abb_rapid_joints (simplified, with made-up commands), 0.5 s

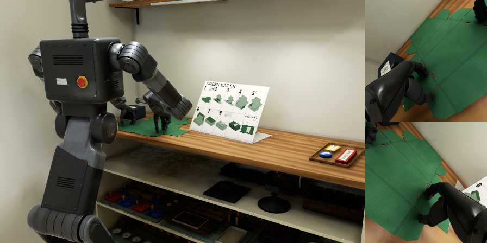R joints 40 20 -61 88 14 -76 61, 505 -82 839, -5 -2 -100, 100 -8 -5, 54, tips 15 14 124, 24 86 125, 6 80 125, -10 40 66, -21 39 59. L joints 33 19 -30 75 29 -62 0, 564 168 839, -3 5 -100, -92 38 4, 54, tips 15 -14 124, 24 -84 125, 6 -80 125, -10 -40 66, -22 -39 59. Torso joints 392. Base. Camera -1189 -927 1367, 89 37 -25, 38 -92 -3
T_ROB_R: MoveAbsJ [40.1,20.3,-61.2,87.6,13.8,-76.2,61.0], v10, fine, tool0;
T_ROB_R: g_MoveTo 54.3;
T_ROB_R: Set_thumb [15.0,13.7,124.4];
T_ROB_R: Set_index [23.6,85.8,125.2];
T_ROB_R: Set_middle [6.0,80.2,125.4];
T_ROB_R: Set_ring [-9.9,40.3,66.4];
T_ROB_R: Set_little [-20.9,39.5,59.2];
T_ROB_L: MoveAbsJ [33.0,18.8,-30.4,75.3,29.0,-62.4,-0.3], v10, fine, tool0;
T_ROB_L: g_MoveTo 53.5;
T_ROB_L: Set_thumb [15.0,-13.5,124.4];
T_ROB_L: Set_index [23.7,-83.9,125.3];
T_ROB_L: Set_middle [6.0,-80.2,125.4];
T_ROB_L: Set_ring [-9.9,-40.2,66.4];
T_ROB_L: Set_little [-21.5,-39.4,59.4];
Set_torso [392.3];
Set_base [0.0,0.0,0.0];

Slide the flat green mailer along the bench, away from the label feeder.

T_ROB_R: MoveAbsJ [34.2,22.8,-64.9,101.0,9.6,-84.6,67.7], v200, fine, tool0;
T_ROB_R: g_MoveTo 48.7;
T_ROB_R: Set_thumb [15.1,13.5,124.4];
T_ROB_R: Set_index [23.8,73.6,125.2];
T_ROB_R: Set_middle [6.8,80.3,125.4];
T_ROB_R: Set_ring [-9.9,40.4,66.6];
T_ROB_R: Set_little [-20.6,39.5,59.1];
T_ROB_L: MoveAbsJ [21.1,26.3,-28.6,93.7,28.2,-67.0,4.8], v200, fine, tool0;
T_ROB_L: g_MoveTo 50.1;
T_ROB_L: Set_thumb [15.2,-13.3,124.4];
T_ROB_L: Set_index [23.7,-76.1,125.3];
T_ROB_L: Set_middle [6.8,-80.3,125.4];
T_ROB_L: Set_ring [-9.9,-40.2,66.6];
T_ROB_L: Set_little [-21.3,-39.5,59.3];
Set_torso [391.4];
Set_base [-0.1,0.1,0.0];
